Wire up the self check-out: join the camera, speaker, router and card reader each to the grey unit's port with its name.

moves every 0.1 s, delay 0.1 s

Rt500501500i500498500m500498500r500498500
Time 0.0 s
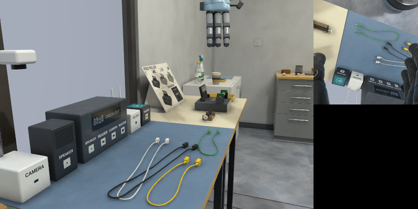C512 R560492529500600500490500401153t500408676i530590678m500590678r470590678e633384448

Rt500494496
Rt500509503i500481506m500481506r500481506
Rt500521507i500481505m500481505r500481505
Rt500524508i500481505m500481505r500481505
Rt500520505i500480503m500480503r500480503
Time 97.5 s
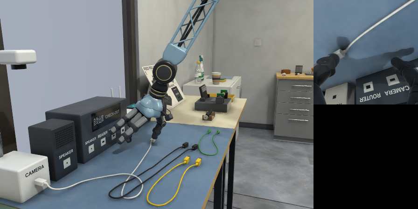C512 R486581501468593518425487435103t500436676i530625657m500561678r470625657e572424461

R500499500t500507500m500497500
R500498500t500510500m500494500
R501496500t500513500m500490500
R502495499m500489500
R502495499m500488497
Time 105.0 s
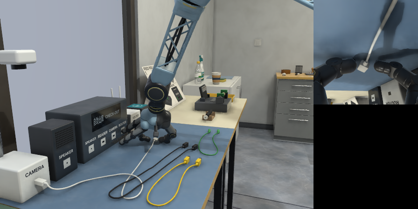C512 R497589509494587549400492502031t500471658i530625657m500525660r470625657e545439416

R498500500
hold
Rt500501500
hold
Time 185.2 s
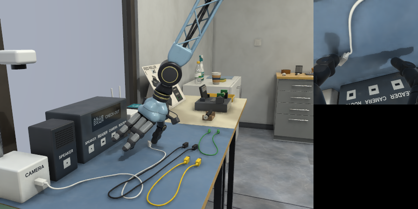C512 R488582489465593512437486424101t500437676i530625657m500561678r470623658e574422461

R497499499
R497498499
R497497500
R496497499
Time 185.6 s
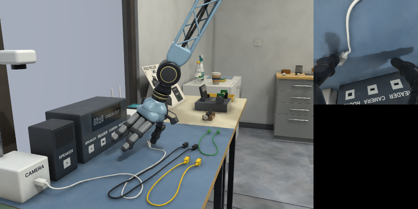C512 R487581488465593512437486424101t500437676i530625657m500561678r470623658e574422461

R497497499
R497497499
R496498500
R496499499
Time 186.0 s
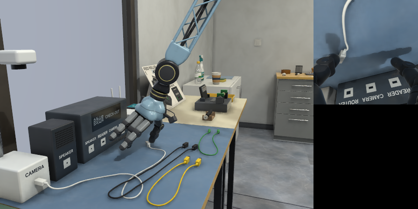C512 R485580488465593512437486424101t500437676i530625657m500561678r470623658e574422461

R496500499
R496500499
R496500500
R496501499
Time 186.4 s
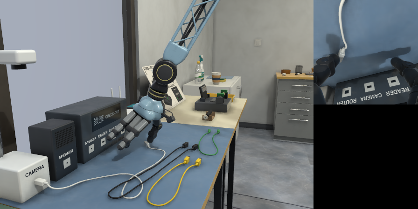C512 R484580488465593512437486424102t500437676i530625657m500561678r470623658e573422460

R496501499
R496501499
R496501499
R497502499
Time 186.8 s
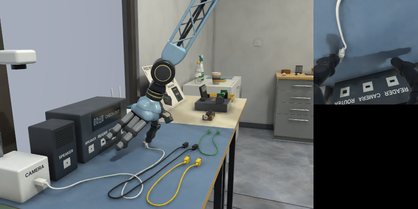C512 R482580487465593512437486424102t500436676i530625657m500561678r470623658e572423460

R498502499
R498502499t500500501
hold
hold
